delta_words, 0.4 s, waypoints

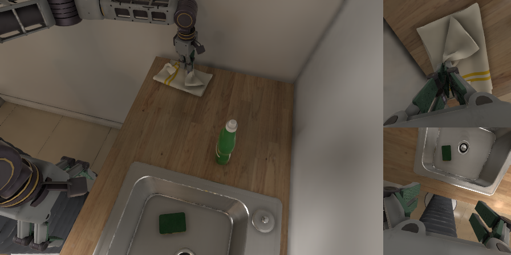R -234 451 81, 0 100 0, -26 0 -97, 112. L -9 670 679, 1 100 0, -46 1 -89, 3. Camera 1625, 1 87 49, 100 -2 0

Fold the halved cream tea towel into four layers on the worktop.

R right 0 tipaway 0 open 1 L right 4 down 16 away 9 tipaway 0 open 10
